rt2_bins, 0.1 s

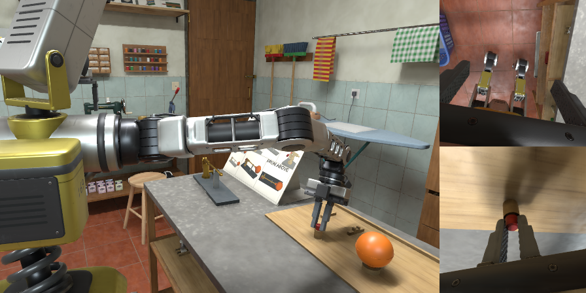R 58 -662 48, -23 32 -92, -83 -56 1, 15. L 404 15 348, 0 0 -100, 0 -100 0, 110. Base. Camera -603 -216 472, 94 -22 -26, -23 -97 1

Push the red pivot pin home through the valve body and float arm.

0 128 128 134 128 128 128 233 128 128 128 128 128 128 0 128 128 128
